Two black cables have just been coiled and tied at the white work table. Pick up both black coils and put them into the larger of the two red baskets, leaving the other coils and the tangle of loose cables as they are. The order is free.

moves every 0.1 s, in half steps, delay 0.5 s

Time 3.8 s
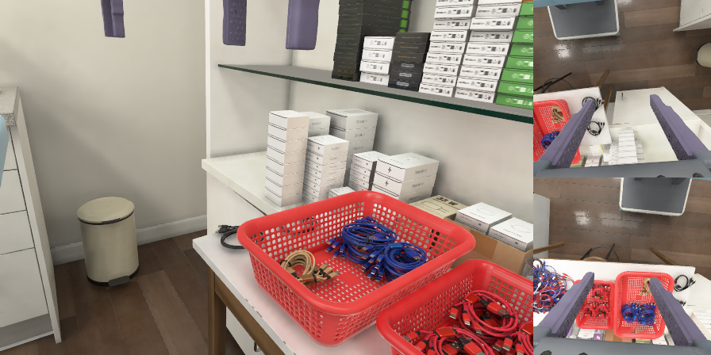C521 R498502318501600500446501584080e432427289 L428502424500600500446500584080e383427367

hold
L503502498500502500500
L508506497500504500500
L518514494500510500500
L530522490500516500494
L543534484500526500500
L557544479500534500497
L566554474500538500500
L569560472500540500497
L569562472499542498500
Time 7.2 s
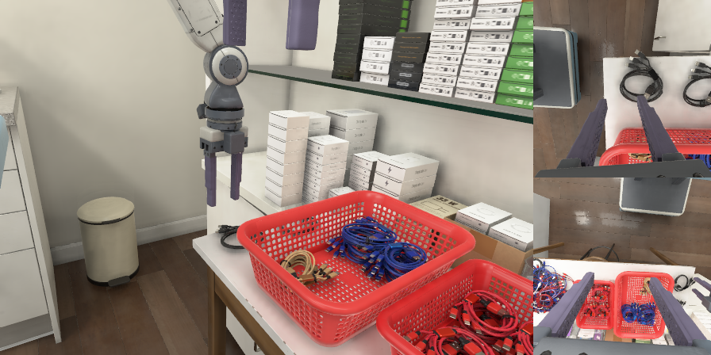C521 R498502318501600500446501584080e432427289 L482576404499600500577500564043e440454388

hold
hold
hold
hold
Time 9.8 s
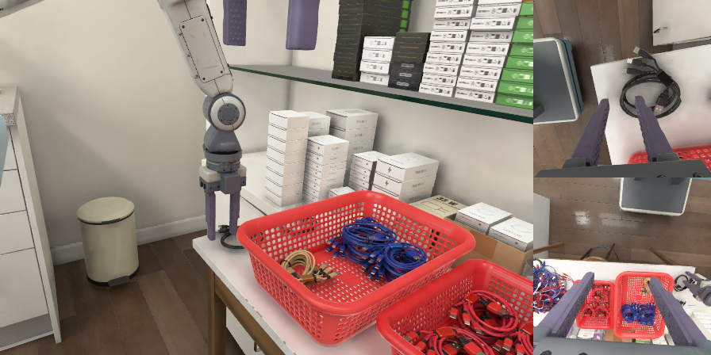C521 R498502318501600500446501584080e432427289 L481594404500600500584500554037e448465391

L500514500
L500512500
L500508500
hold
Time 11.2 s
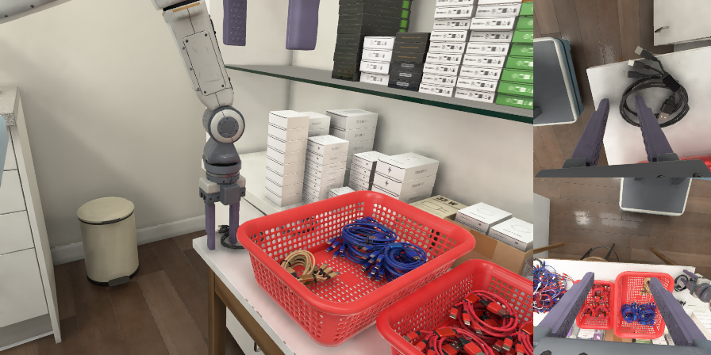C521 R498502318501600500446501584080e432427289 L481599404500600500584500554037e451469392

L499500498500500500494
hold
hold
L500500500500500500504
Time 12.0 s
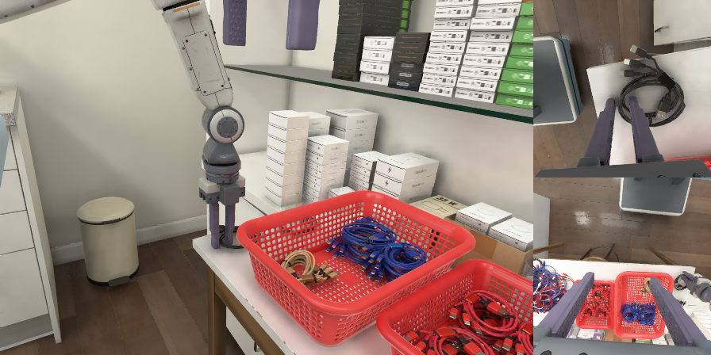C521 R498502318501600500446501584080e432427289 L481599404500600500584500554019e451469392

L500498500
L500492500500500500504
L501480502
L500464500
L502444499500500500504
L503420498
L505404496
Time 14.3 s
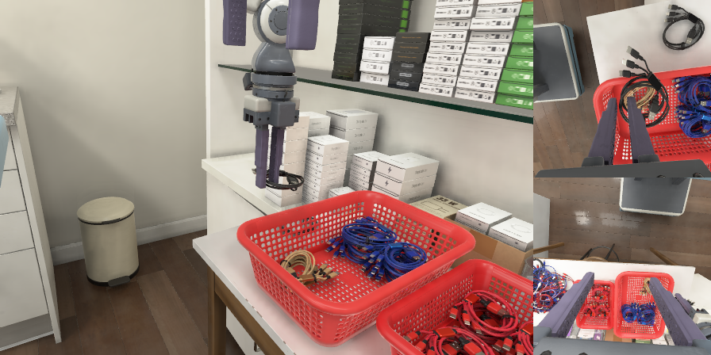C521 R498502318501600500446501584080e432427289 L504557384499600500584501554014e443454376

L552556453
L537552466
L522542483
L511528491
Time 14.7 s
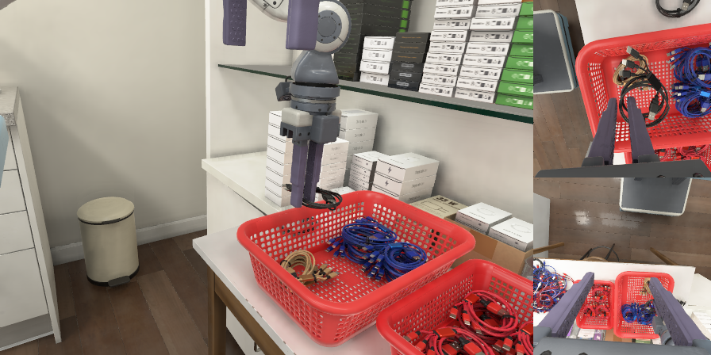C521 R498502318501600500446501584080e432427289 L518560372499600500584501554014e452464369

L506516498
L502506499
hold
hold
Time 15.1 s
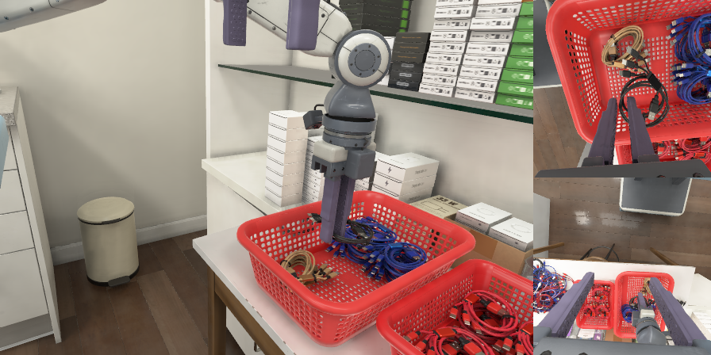C521 R498502318501600500446501584080e432427289 L528569362499600500584501554014e460479365

hold
hold
L501502502502504499500
L502504503500506497500
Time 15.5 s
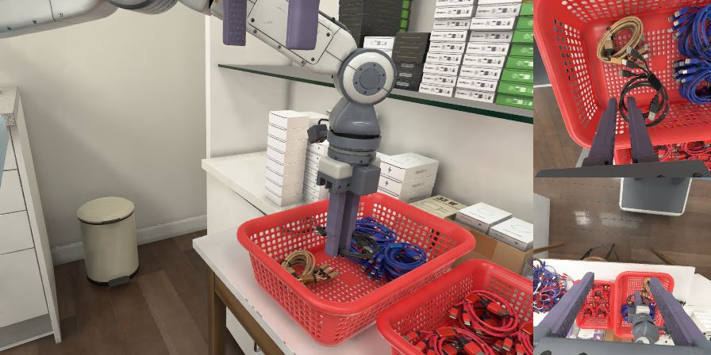C521 R498502318501600500446501584080e432427289 L529573361500600500584500554014e461483364

L504508505502510496500
L505510506502512496500
L505512506502516496500
L505512506502516496500
L503512508501516494500
L505512506501516494500
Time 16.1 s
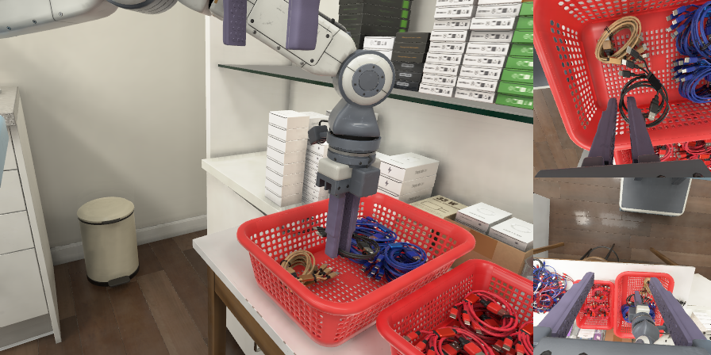C521 R498502318501600500446501584080e432427289 L529574362501600500585499552014e461483364

L505512506501516494500
L504512505502516496500
L504512505502516496500
L504512505502516496500
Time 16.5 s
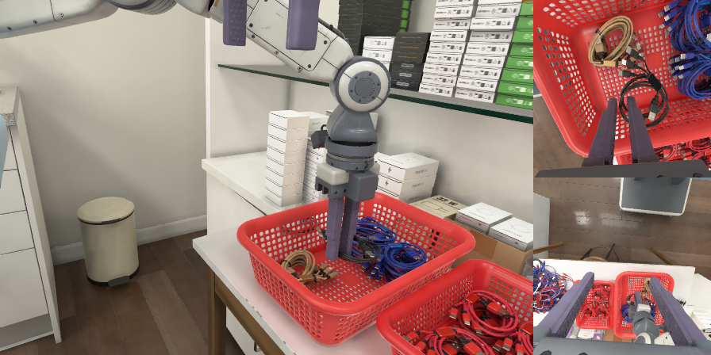C521 R498502318501600500446501584080e432427289 L530576363503600501590497544014e461483364

L504512505501516494500
L504514505501516494500
L502512503501516494500
L504512502502516496500
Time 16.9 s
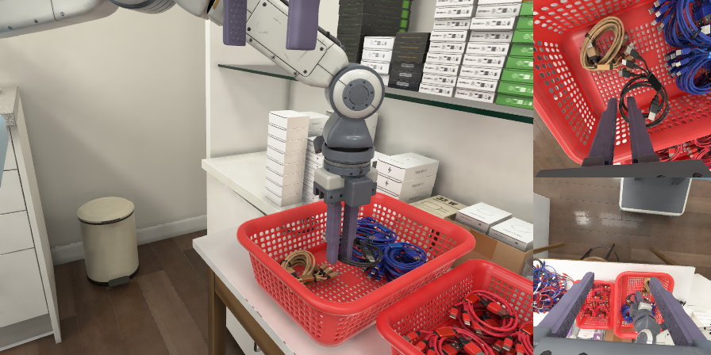C521 R498502318501600500446501584080e432427289 L531578364506600501593494535014e461482365

L502514503502516496500
L504514502502516496500
L502514503501516494500
L504512502501516494500
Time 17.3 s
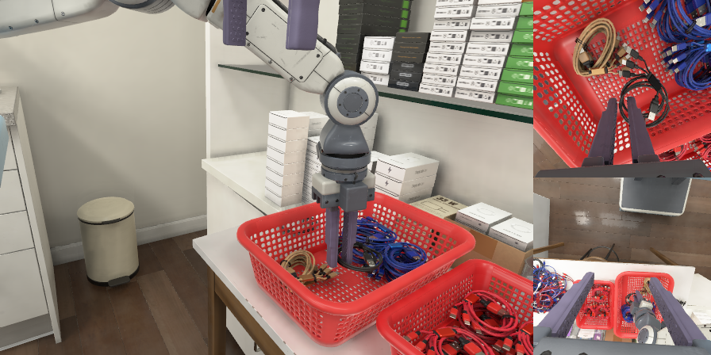C521 R498502318501600500446501584080e432427289 L532580365509600501596491526014e461482365

L502512503501516494500
L502512503502516496500
L502514503502516496500
L502514503502516496500
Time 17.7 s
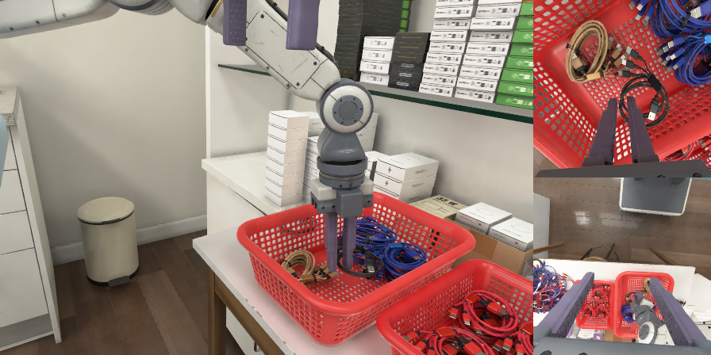C521 R498502318501600500446501584080e432427289 L532582365511599501598489518014e461483366

L502514503501516494500
L502514503501514494500
L502514503
L501514502
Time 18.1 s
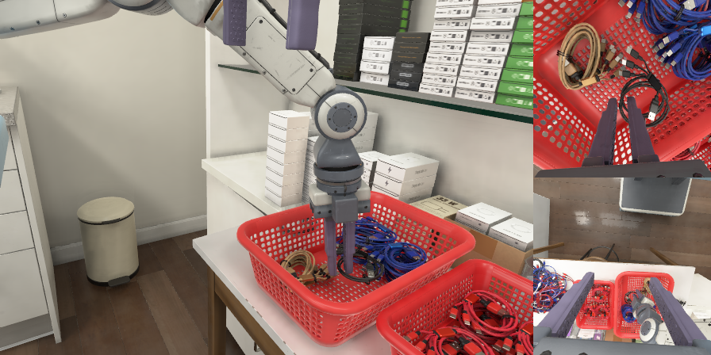C521 R498502318501600500446501584080e432427289 L533585366515599500599485507014e461483366

L501514502500502500500
L503514500500502500500
L503514500
L501514502
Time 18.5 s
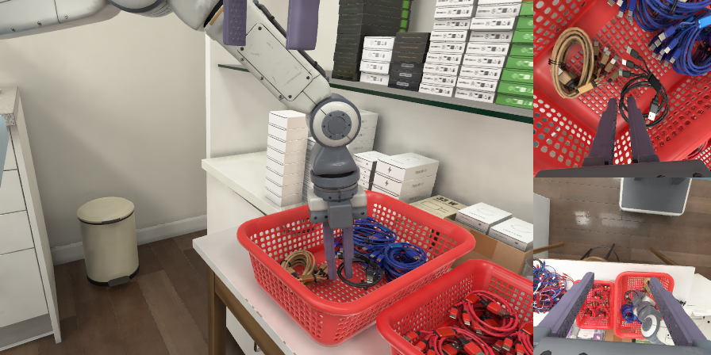C521 R498502318501600500446501584080e432427289 L533587366517599500599483498014e461483367

L501514502
L500514503
L501514502
L500514500
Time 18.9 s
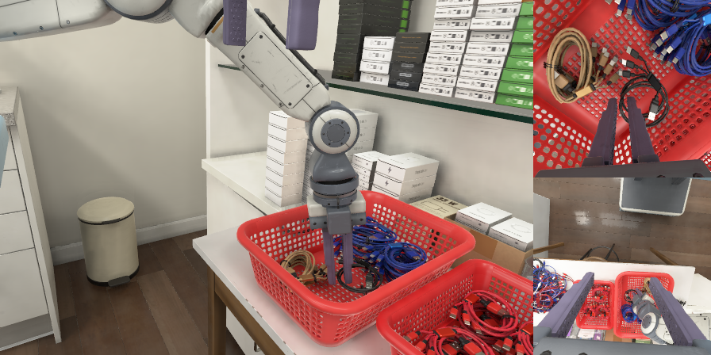C521 R498502318501600500446501584080e432427289 L534590366517598499598483496014e462485367

L500514500
L500514500
L500514500
L500512500
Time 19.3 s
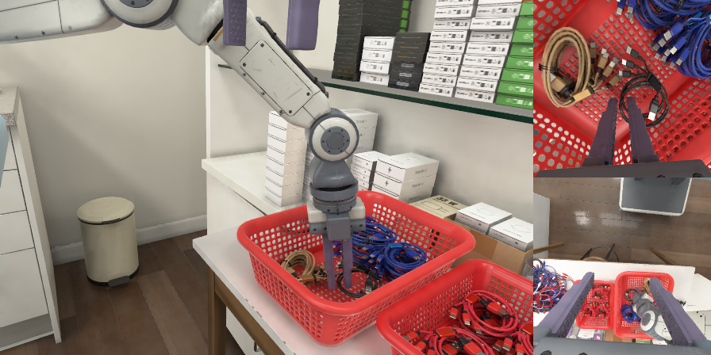C521 R498502318501600500446501584080e432427289 L534593367518598499598482496014e463487367

L500508500
hold
hold
hold
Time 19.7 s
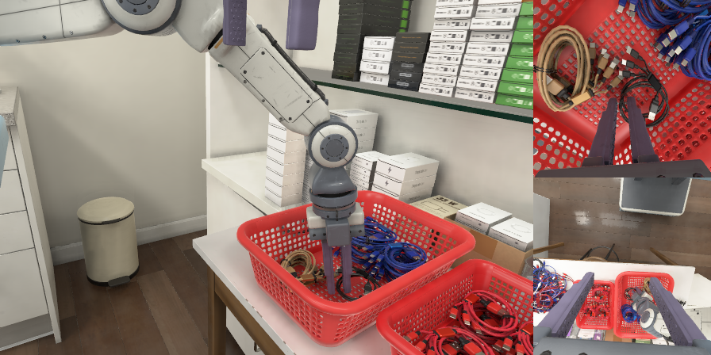C521 R498502318501600500446501584080e432427289 L534595367518598499598482496014e463489367

L500504500
L500506500500500500522
hold
hold
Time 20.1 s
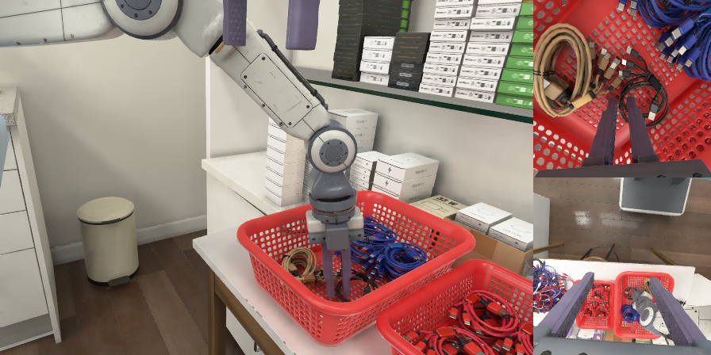C521 R498502318501600500446501584080e432427289 L534596367518598500598482496014e463490367

hold
hold
hold
hold
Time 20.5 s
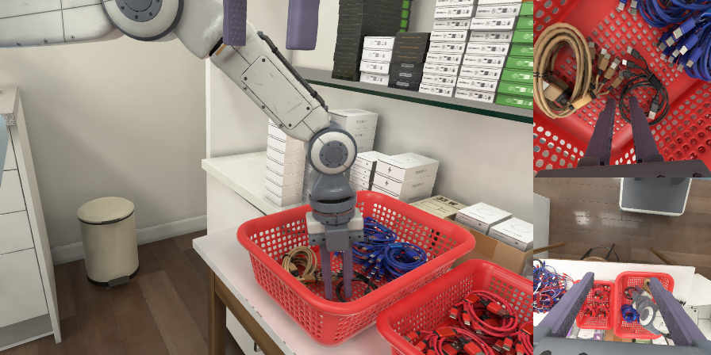C521 R498502318501600500446501584080e432427289 L534597367518598500598482496034e463491367

L500492500
L498482501
L496464501
L492444503
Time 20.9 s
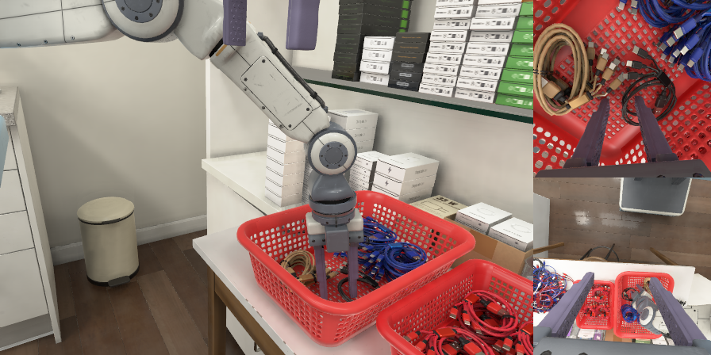C521 R498502318501600500446501584080e432427289 L534597367518598500598482496036e463491367

L489422506500494503500
L484404512500488503500
L480396523499482506500
L477396535498478507500
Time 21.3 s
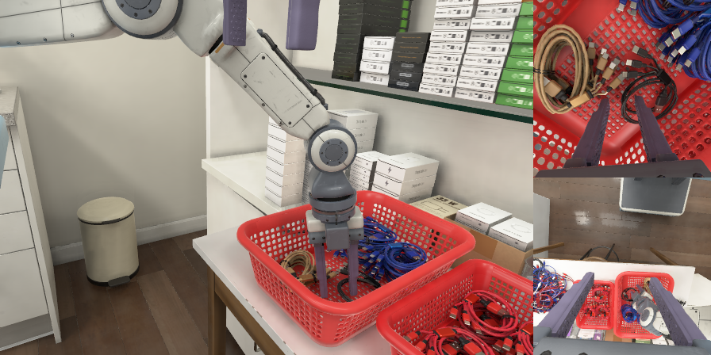C521 R498502318501600500446501584080e432427289 L534596367518598500598482496036e463490367

L473404554499476508500
L470416569499474508500
L466432584499474508500
L466448594496474508500
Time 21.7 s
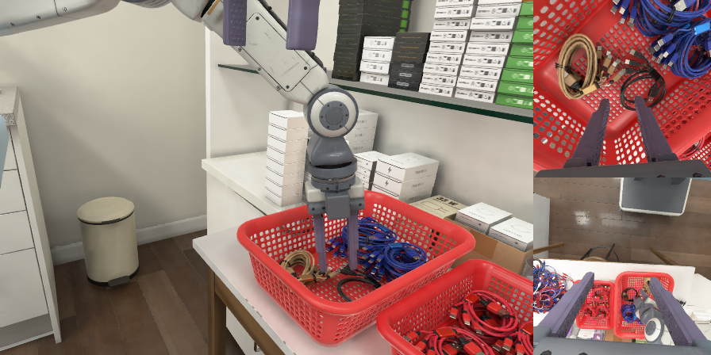C521 R498502318501600500446501584080e432427289 L532582368517599500599483500036e460481367

L465466602496474508500
L466478607499474508500
L466492607499474508500
L466504607499476508500
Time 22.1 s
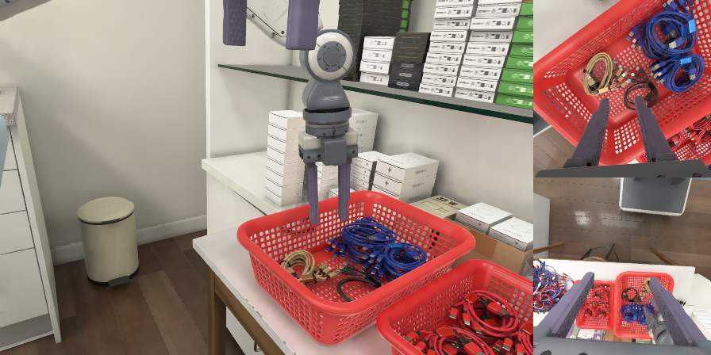C521 R498502318501600500446501584080e432427289 L527566377513599501598487514036e455469371

L466520607498476507500
L469534604498476507500
L471554593499474508500
L476572577499476508500
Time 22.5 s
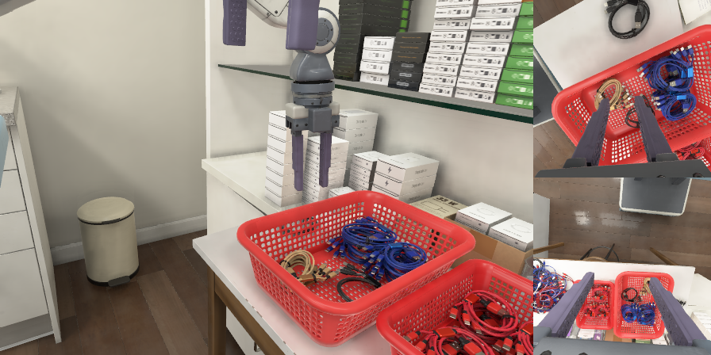C521 R498502318501600500446501584080e432427289 L521560395508600501595492530036e451465380

L483590556499482506500
L491598537500488503500
L495594519
L498580507
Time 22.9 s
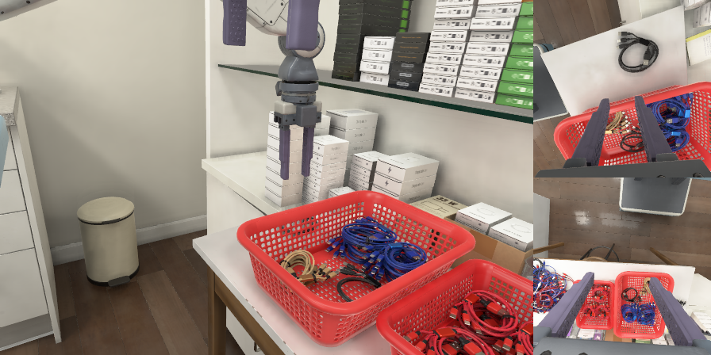C521 R498502318501600500446501584080e432427289 L516563413503600500590497544036e451468390

L500556503
L500538500502500499500
hold
L499508498
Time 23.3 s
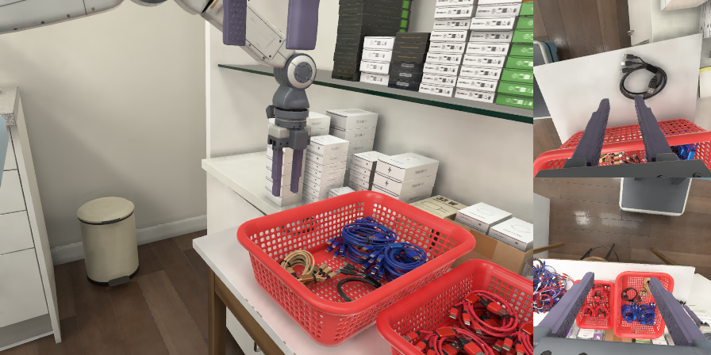C521 R498502318501600500446501584080e432427289 L513579423500600500585500553036e453478397

hold
L500500500
hold
hold
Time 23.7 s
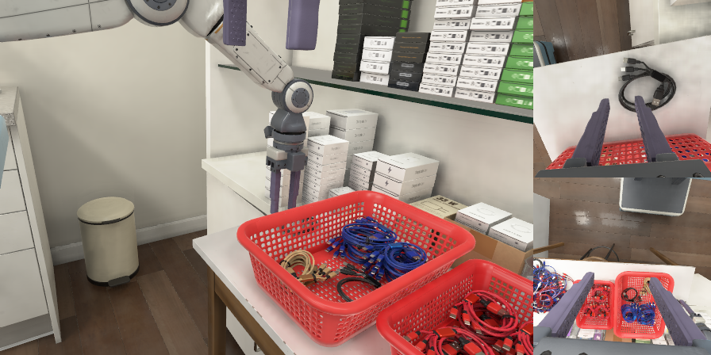C521 R498502318501600500446501584080e432427289 L512589423500600500585500553036e455485399

L500502500
L500504497
L500508497
L501512494
L499514496
L502514496
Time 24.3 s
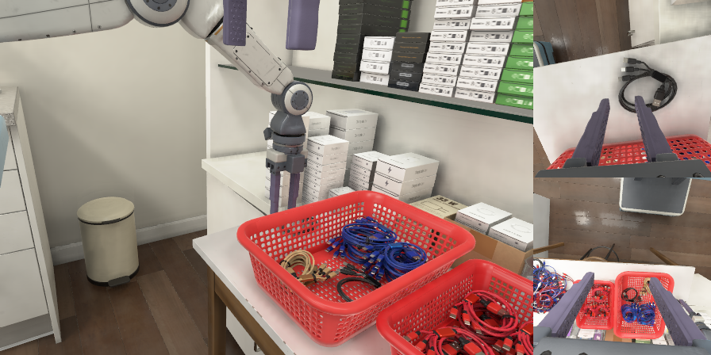C521 R498502318501600500446501584080e432427289 L512589423500600500585500553036e456486398

L500514497
L500514497
L500514497
L500514497
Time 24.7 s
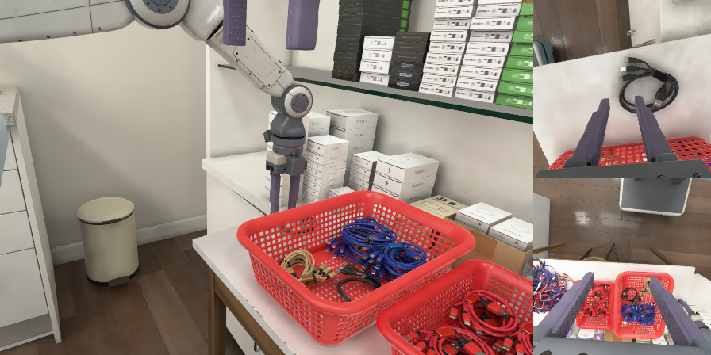C521 R498502318501600500446501584080e432427289 L512591423500600500585500553036e456486398

L500514497
L500514497500498500500
L500514497
L500514497
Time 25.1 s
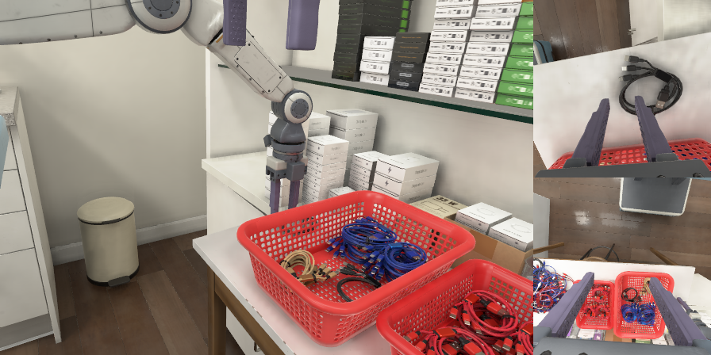C521 R498502318501600500446501584080e432427289 L513593422500600500585500553036e456488398

L500514500
L500514500
L500514500
L500512500
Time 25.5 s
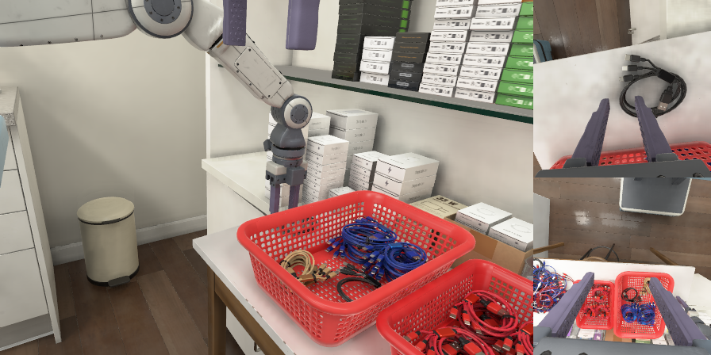C521 R498502318501600500446501584080e432427289 L513595422500600500585500553036e457490398

hold
L501504502
hold
hold
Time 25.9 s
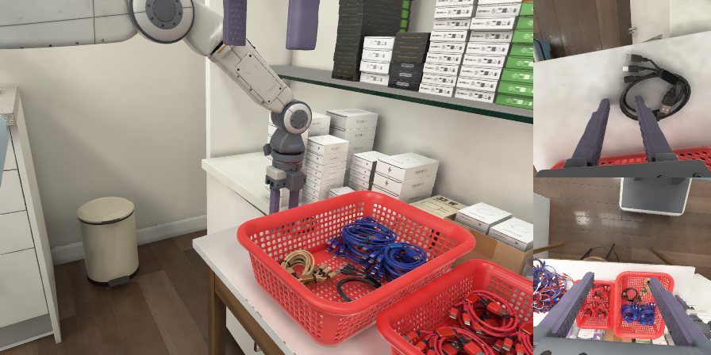C521 R498502318501600500446501584080e432427289 L513598421500600500584500554036e457492398

hold
L500500500500500500494
hold
L499500498500500500494
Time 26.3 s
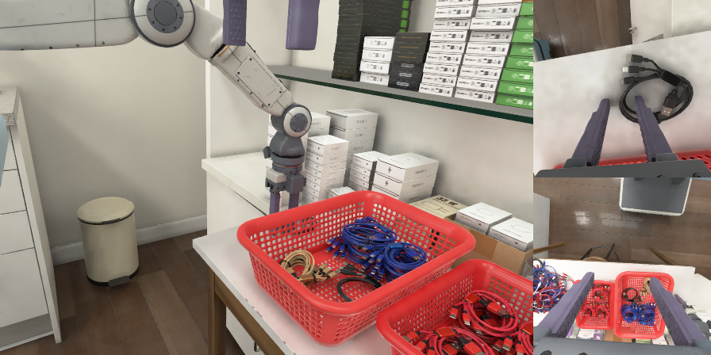C521 R498502318501600500446501584080e432427289 L513599421500600500584500554036e458493398

hold
L500498500500500500494
hold
L500498500500500500494
L500500500
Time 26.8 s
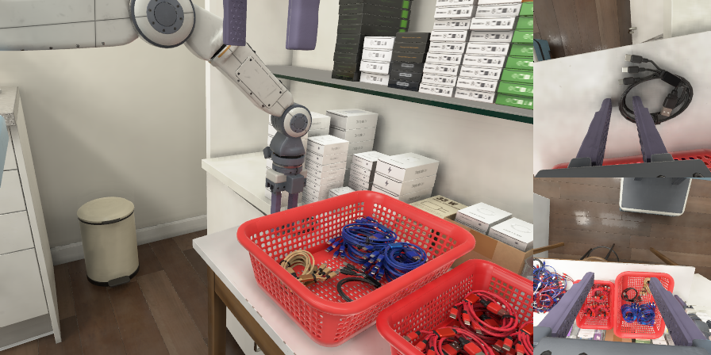C521 R498502318501600500446501584080e432427289 L513600422500600500584500554030e458493398

L500500500500500500494
hold
L500500500500500500504
hold
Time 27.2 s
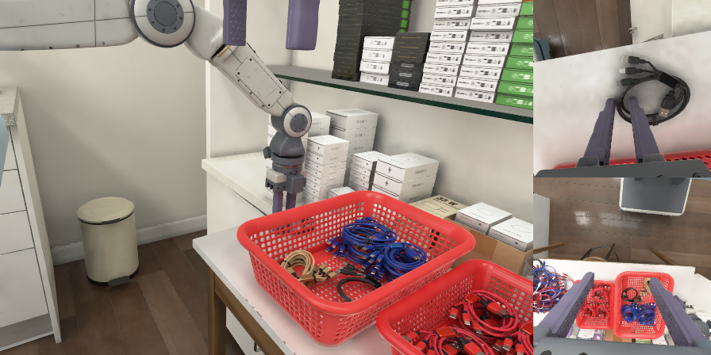C521 R498502318501600500446501584080e432427289 L513599422500600500584500554020e458493398

L500500500500500500504
hold
L500498500500500500504
L500494500
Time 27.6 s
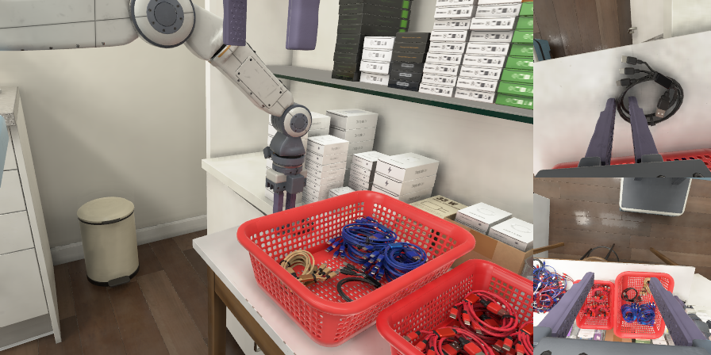C521 R498502318501600500446501584080e432427289 L513599422500600500584500554017e458493398

L500486500
L497470500500500500504
L498454501
L500432500
L500414500
L501402494499508498504
L501396492500516497500
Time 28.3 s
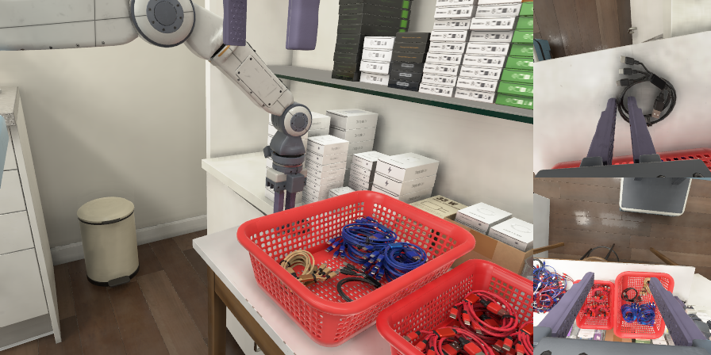C521 R498502318501600500446501584080e432427289 L513599422500600500584500554015e458493398

L505396481501522494500
L508398471501524494500
L514408456501526494500
L519420443501526494500
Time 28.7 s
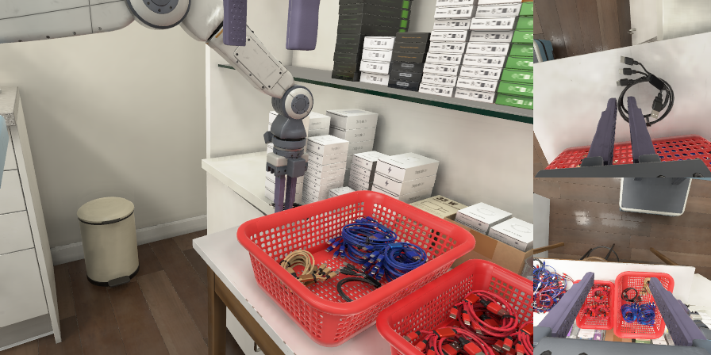C521 R498502318501600500446501584080e432427289 L513591422500600500584500554015e456485398

L525434428502526493500
L528448415502524493500
L532464407502526493500
L533478404501526494500
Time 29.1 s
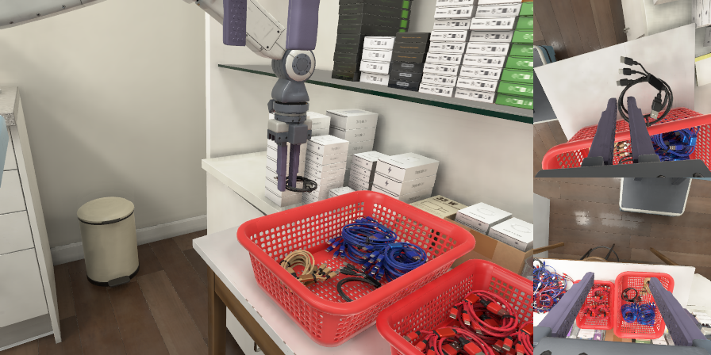C521 R498502318501600500446501584080e432427289 L513573420502600501589498546014e451472395

L536490402501526494500
L536500402500524493500
L536512402501524492500
L533522404501524492500
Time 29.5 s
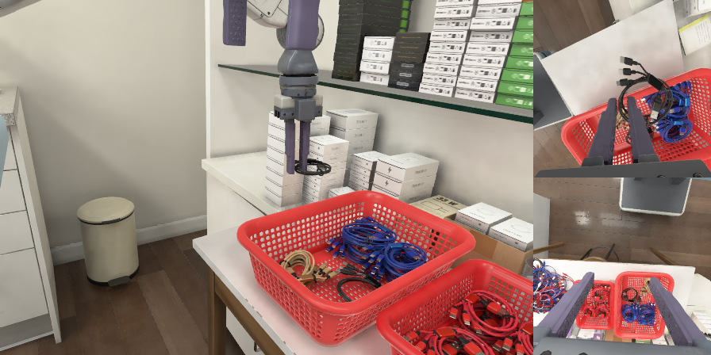C521 R498502318501600500446501584080e432427289 L517558408507600501595493530014e449464387

L531536408502526493500
L530548414501526494500
L525564428501524494500
L520578444500520493500
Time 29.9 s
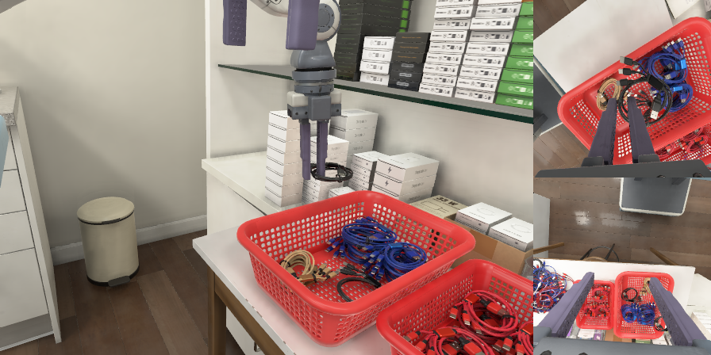C521 R498502318501600500446501584080e432427289 L523556391510599501598490515014e450463379

L512580463
L507574480500506497500
L503556490
L499538496
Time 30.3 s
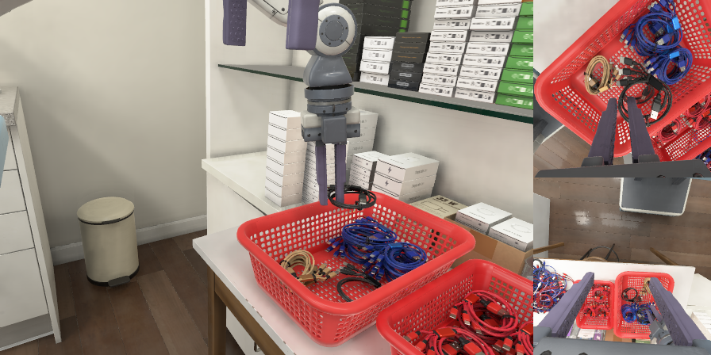C521 R498502318501600500446501584080e432427289 L528560377514599500599486502014e453467371

L500520500
hold
hold
L500500500
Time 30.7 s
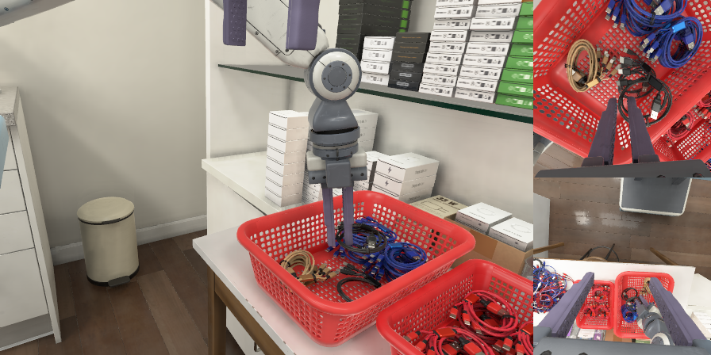C521 R498502318501600500446501584080e432427289 L532573367517599498598483491014e458474368

hold
hold
L500502500
L502504499
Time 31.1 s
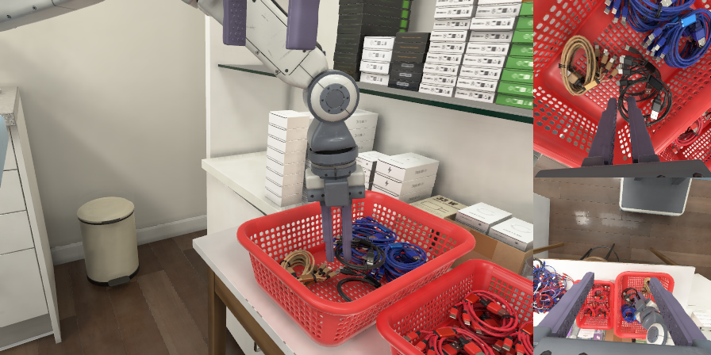C521 R498502318501600500446501584080e432427289 L532579366517599499598483491014e459477367

L503508500
L503510500
L503512500
L503512500
L503512500
L502514499
L502514499
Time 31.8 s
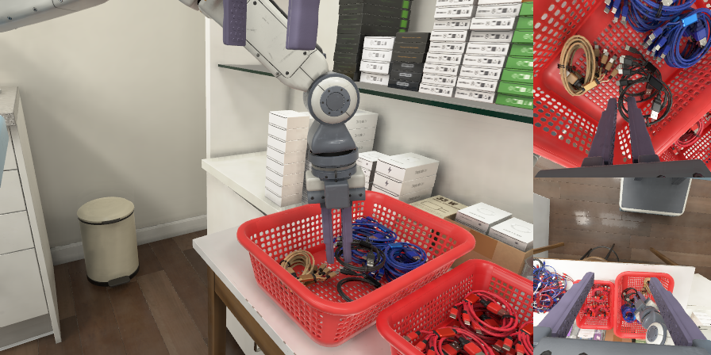C521 R498502318501600500446501584080e432427289 L532580366517599499598483491014e459478367

L502514499
L503512500
L503512500
L503514500
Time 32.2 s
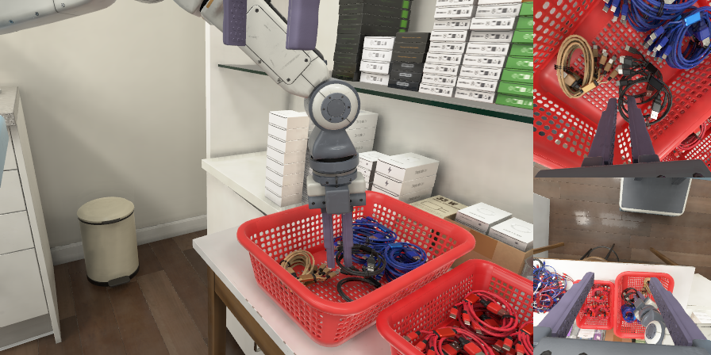C521 R498502318501600500446501584080e432427289 L532582366517599499598483491014e460479367

L502514499
L500514500
L500514500
L500514500
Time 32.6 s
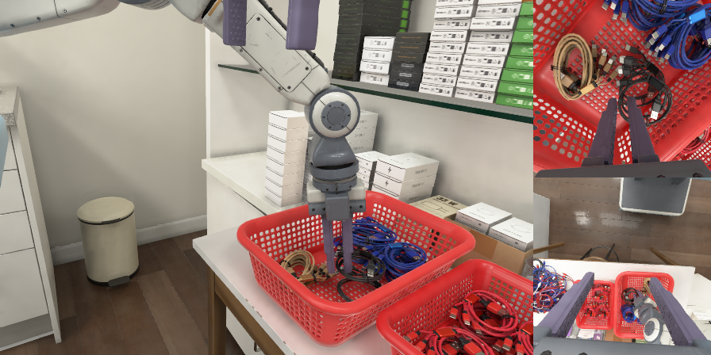C521 R498502318501600500446501584080e432427289 L533585366517599499598483491014e461481367

L502514499
L502514499
L502514499
L500514500
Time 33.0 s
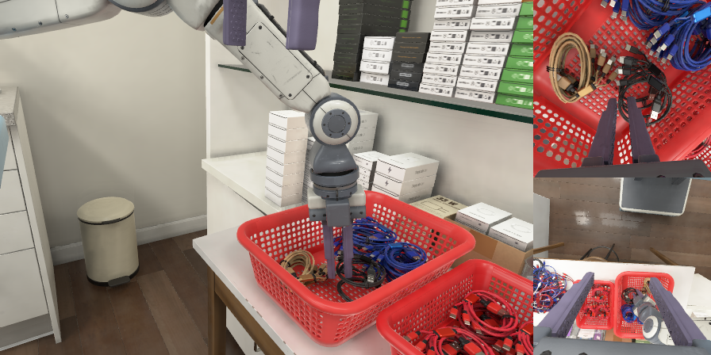C521 R498502318501600500446501584080e432427289 L533587366517599499598483491014e461483367

L500512500
L500514500
L501514502
L501512502
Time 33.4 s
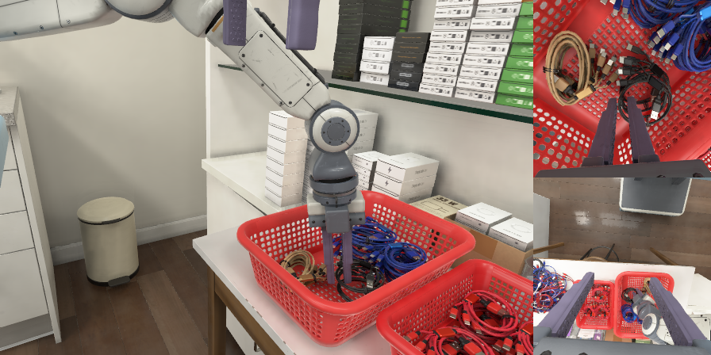C521 R498502318501600500446501584080e432427289 L533590366517599499598483491014e462485367

L501508502
hold
hold
L500502500
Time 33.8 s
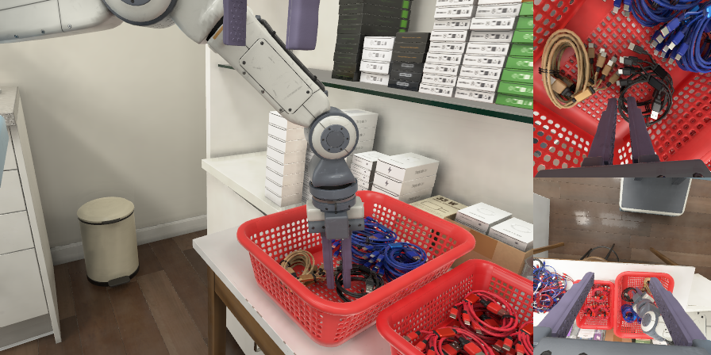C521 R498502318501600500446501584080e432427289 L533592366517599499598483491014e462487367

hold
hold
hold
L500500500500500500522
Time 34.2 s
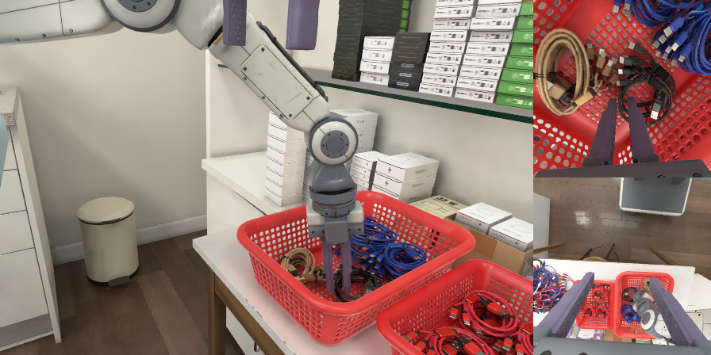C521 R498502318501600500446501584080e432427289 L534594366517599499598483491014e463488367

hold
hold
hold
hold
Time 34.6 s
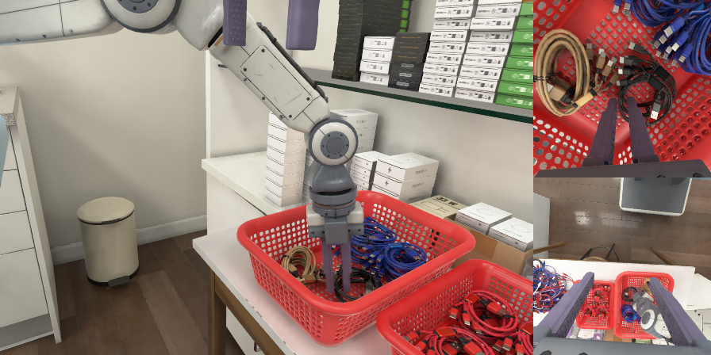C521 R498502318501600500446501584080e432427289 L534594366517599499598483491014e463488367

hold
L497494500
L496486501
L493468500
